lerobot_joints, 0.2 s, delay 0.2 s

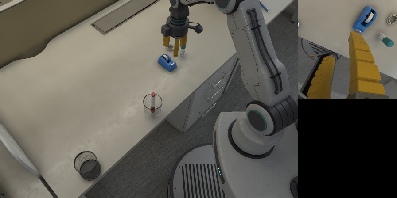R joints 61 43 88 50 -61, 288 -419 189, 0 0 -100, 0 -100 0, 56. Torso joints 505. Camera 404 344 940, 0 -56 -83, -100 1 0
{"j1.pos": 61.3, "j2.pos": 42.5, "j3.pos": 87.7, "j4.pos": 50.0, "j5.pos": -61.2, "grip.pos": 56, "t1.pos": 505.0}

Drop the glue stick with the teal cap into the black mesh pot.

{"j1.pos": 69.5, "j2.pos": 53.7, "j3.pos": 65.7, "j4.pos": 60.5, "j5.pos": -69.4, "grip.pos": 55, "t1.pos": 504.9}
